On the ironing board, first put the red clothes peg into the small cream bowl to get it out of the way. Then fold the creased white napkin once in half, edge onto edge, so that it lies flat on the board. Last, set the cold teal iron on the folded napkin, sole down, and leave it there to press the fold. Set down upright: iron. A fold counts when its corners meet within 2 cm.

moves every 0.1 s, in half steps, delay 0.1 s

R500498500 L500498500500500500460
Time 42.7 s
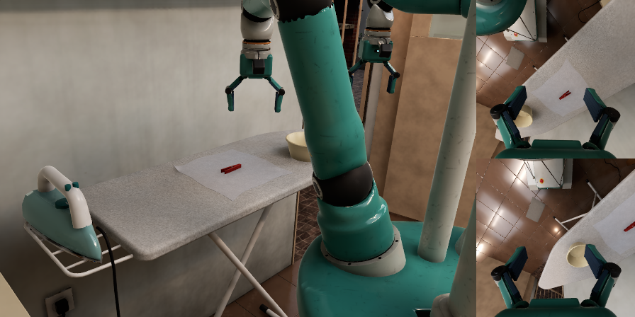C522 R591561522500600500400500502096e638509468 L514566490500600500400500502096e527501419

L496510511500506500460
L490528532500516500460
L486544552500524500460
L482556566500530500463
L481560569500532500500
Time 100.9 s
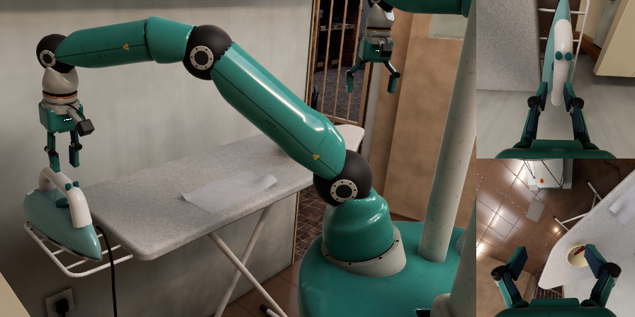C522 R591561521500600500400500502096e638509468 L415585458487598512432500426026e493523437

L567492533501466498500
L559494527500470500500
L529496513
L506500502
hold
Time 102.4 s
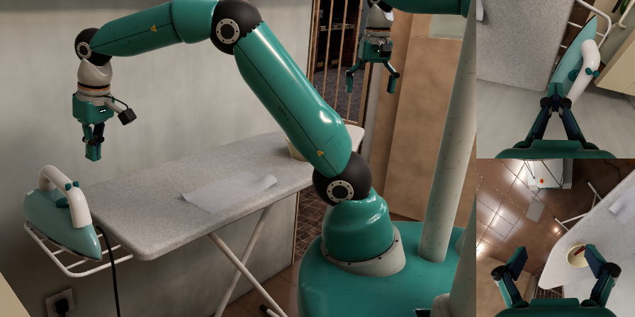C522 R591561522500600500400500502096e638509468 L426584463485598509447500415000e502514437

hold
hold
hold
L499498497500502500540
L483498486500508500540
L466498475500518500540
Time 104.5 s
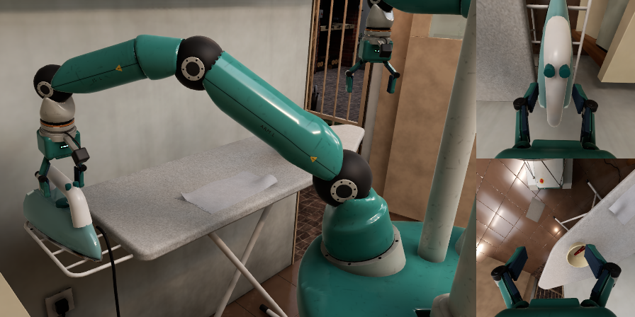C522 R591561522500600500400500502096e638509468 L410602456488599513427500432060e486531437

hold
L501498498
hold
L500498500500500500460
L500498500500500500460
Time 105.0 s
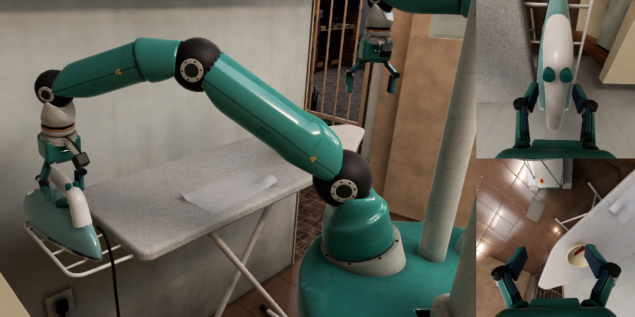C522 R591561522500600500400500502096e638509468 L410603456488598513427500432060e486531437

L500498500500500500460
L501496498500500500460
L501496498500500500460
L500498500500500500467
hold
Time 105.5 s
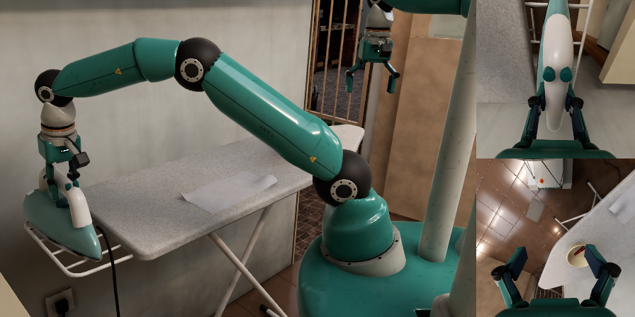C522 R591561522500600500400500502096e638509468 L410603456488598513427500432028e486531437

hold
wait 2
L500488500
L500476500
L500458500
L501444498
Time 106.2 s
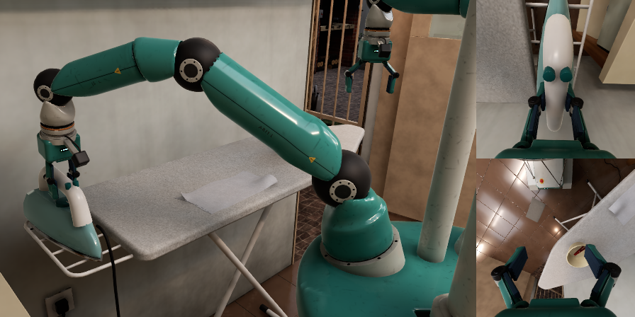C522 R590561522500600500400501502096e638509468 L410601456489599512427500432028e487531437

L503436497
L503444497
L501464498
hold
hold
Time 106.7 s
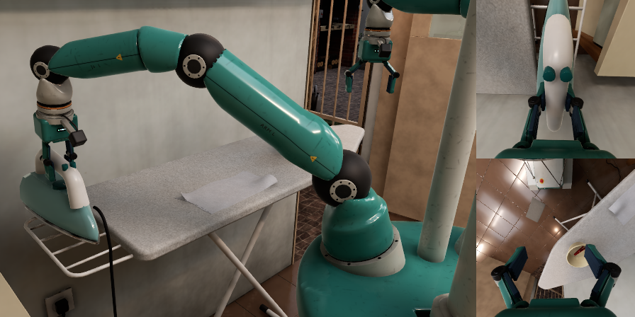C522 R590561522500600500400500502096e638509468 L410592456488598513427500432028e488529437

L503488499
hold
hold
hold
hold
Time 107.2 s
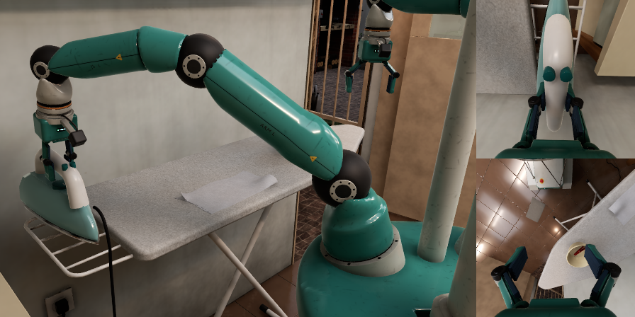C522 R590561522500600500400500502096e638509468 L409592456488598513427500432028e488529437

hold
hold
hold
hold
hold
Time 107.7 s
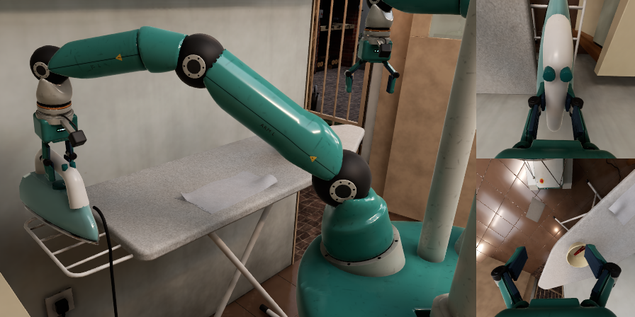C522 R590561522500600500400500502096e638509468 L409592456488598513427500432028e488529437

hold
L504486499
L506470500
L512452502
L523450507500492500500
L537462516500484500500
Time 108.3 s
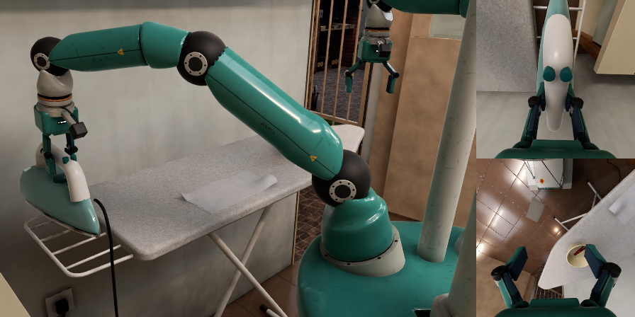C522 R590561522500600500400500502096e638509468 L412586457488598512429500430028e490526437

L557476526500474500500
L572484533501466498500
L583486536501464498500
L585486537501464498500
L585486537501464498500
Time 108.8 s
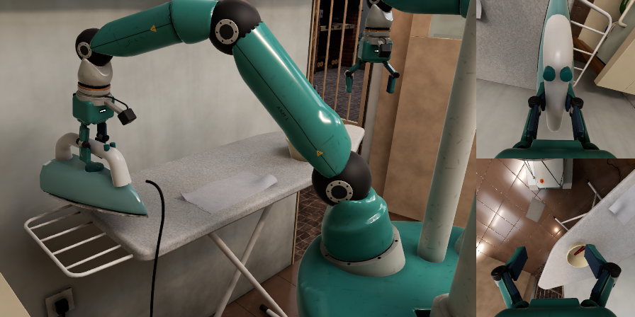C522 R590561522501600500400501502096e638509468 L430585466483598508454499411028e506512437

L582486538501464498500
L582486538501464498500
L584486539501462496500
L585486537501462496500
L582488538501464498500
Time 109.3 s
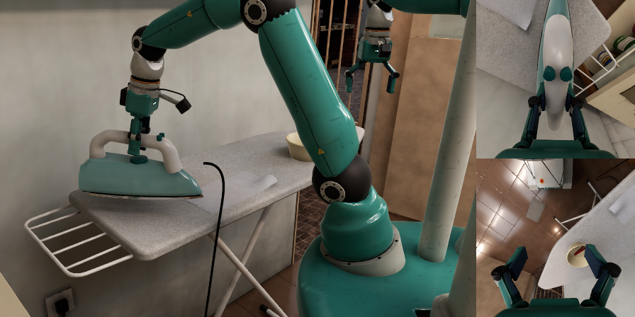C522 R590561522500600500400500502096e638509468 L452584477482598501488499401028e518505435

L582488538501464498500
L584488539503464497500
L585488537503462497500
L585490537501462498500
L582490538501462498500
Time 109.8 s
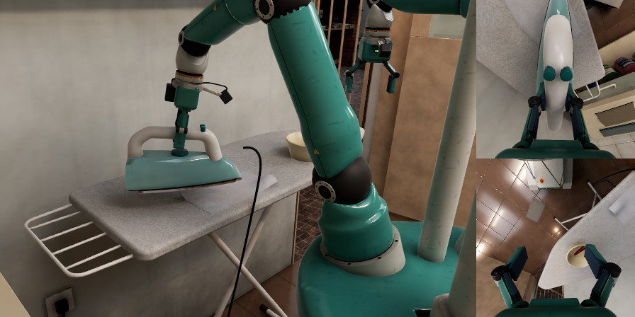C522 R590561522500600500400500502096e638509468 L474583488482598495523499403028e522503433

L582490540501464496500
L577490536501466496500
L570492530503468499500
L552498522503474499500
L533506515501484498500
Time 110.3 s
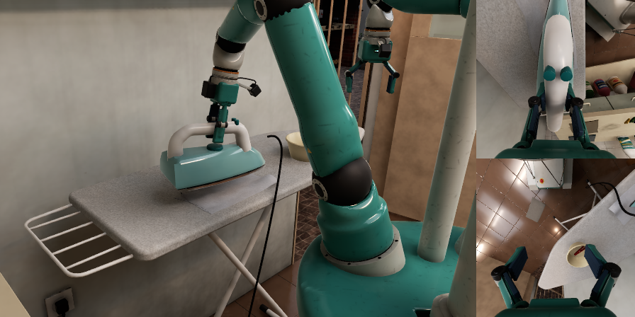C522 R591561522500600500400500502096e638509468 L493584497484598491551500414028e522503437

L519516508
L510520503
L504510499
hold
hold
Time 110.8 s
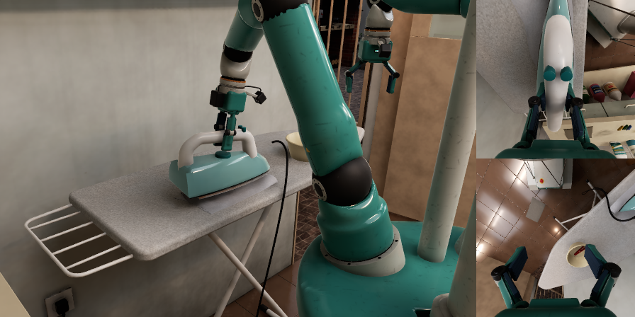C522 R590561522500600500400500502096e638509468 L495589498485598490553499415028e521504440

hold
L501490498502498501500
hold
hold
hold
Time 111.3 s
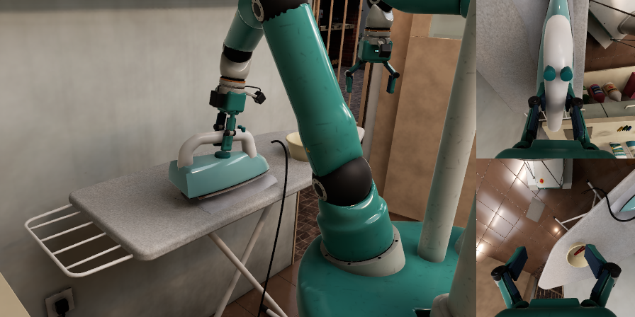C522 R590561522500600500400500502096e638509468 L495589498485598490554500416028e521504439

hold
hold
hold
hold
hold
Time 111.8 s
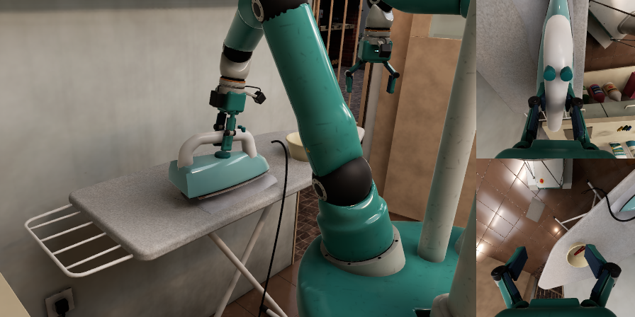C522 R590561522500600500400500502096e638509468 L495589498485598490554500416028e521504439

hold
hold
hold
hold
hold
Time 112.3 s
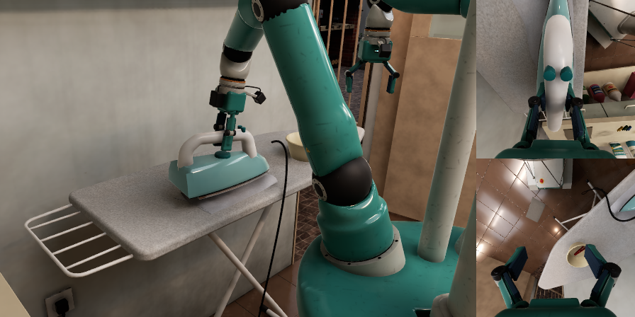C522 R590561522500600500400500502096e638509468 L495589498485598490554500416028e521504439

hold
hold
hold
L497504497
L493516496
L491522495
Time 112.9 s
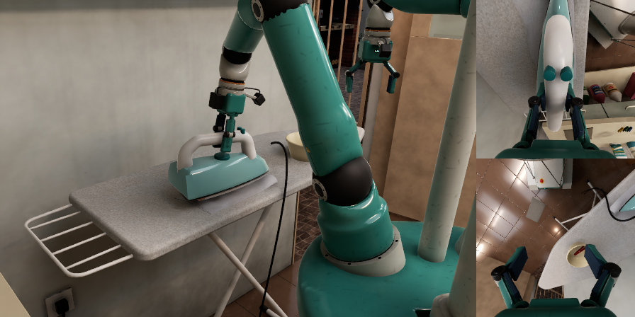C522 R590561522500600500400500502096e638509468 L494592498485598491554500416028e521504440

L492520498
L494516498
L496508499
L496500499
hold
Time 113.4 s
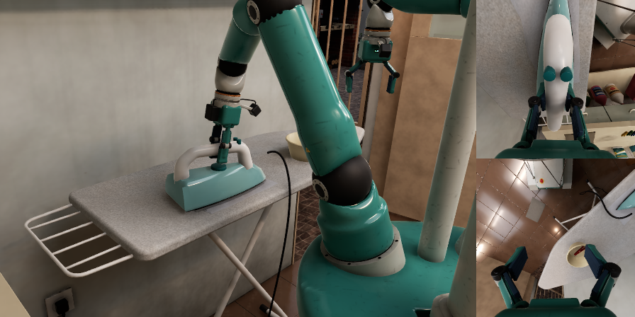C522 R591561522500600500400500502096e638509468 L493598497486599491554500416028e519505443

hold
hold
hold
hold
hold
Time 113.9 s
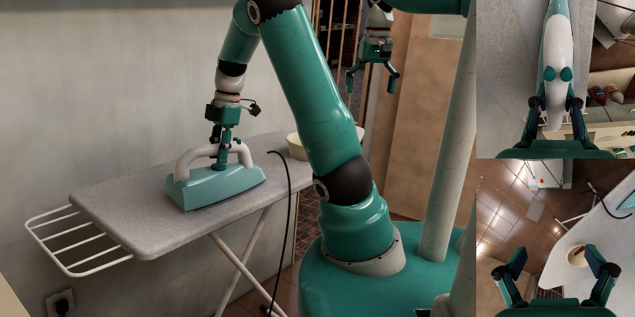C522 R591561522500600500400500502096e638509468 L493598497486599491554500416028e519505443

hold
hold
hold
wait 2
L499504497499500502536
hold
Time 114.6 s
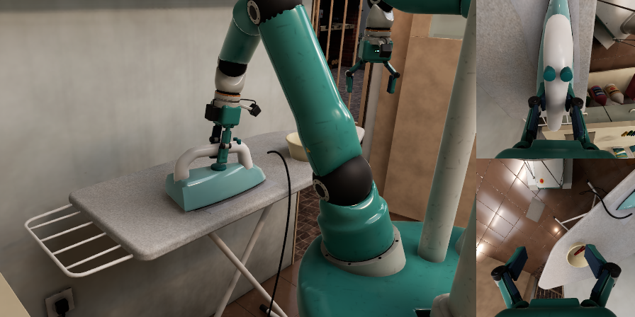C522 R591561522500600500400500502096e638509468 L493598497486599491554500416028e519505443

hold
L500502500
L502496501500500500500
hold
hold
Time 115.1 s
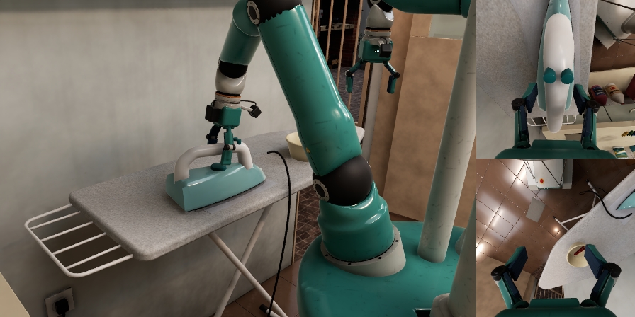C522 R591561522500600500400500502096e638509468 L493598497485598491554500416064e519505443

L502478501
L508452502
L511428504
L516416501
L524416489
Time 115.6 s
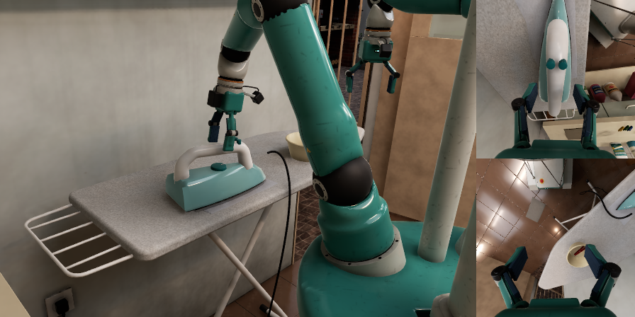C522 R591561522500600500400500502096e638509468 L495585498485598491554500416064e522503438

L533422475
L536432465
L535440463
L530452465
L523464474
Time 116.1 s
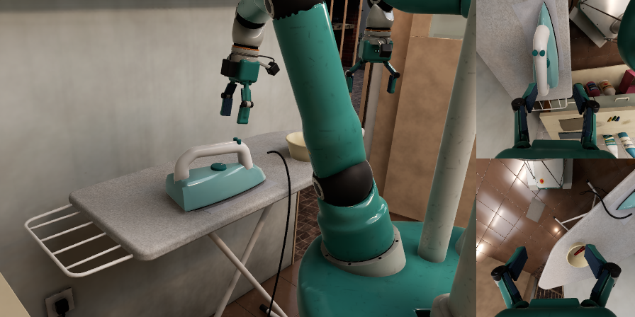C522 R591561521500600500400500502096e638509468 L504567490485598491554501416064e526501425

L513478485
L506492495
L501498498
hold
hold
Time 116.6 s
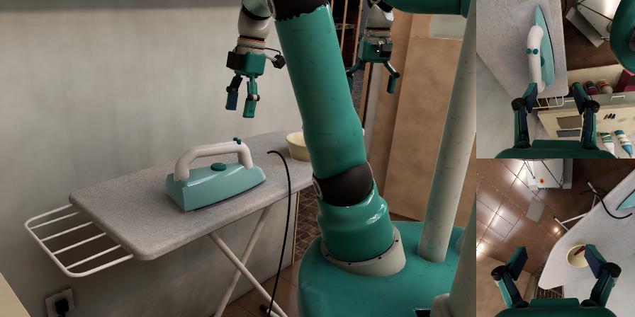C522 R591561522500600500400500502096e638509468 L506565488485598491554500416064e526501423

hold
hold
hold
hold
hold
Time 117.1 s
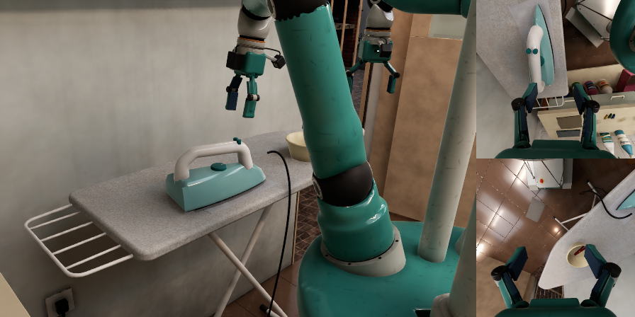C522 R591561522500600500400500502096e638509468 L506565488485598491554500416064e526501423

hold
hold
hold
hold
hold
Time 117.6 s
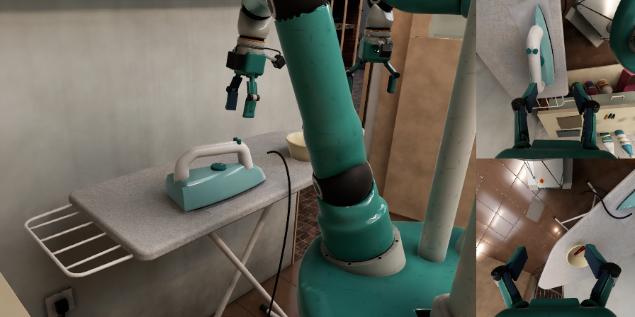C522 R591561522500600500400500502096e638509468 L506565488485598491554500416064e526501423

done
